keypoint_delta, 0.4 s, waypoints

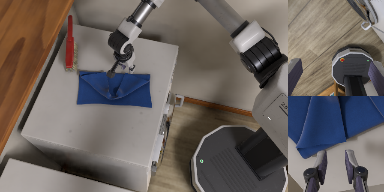R -73 1047 631, 7 99 11, -87 0 49, 28. L 109 930 -210, 0 100 0, -51 0 86, 96. Camera 1139, 0 90 43, 100 0 0

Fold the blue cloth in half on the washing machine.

R495563501493502493490502486 L499500500501501500501500500
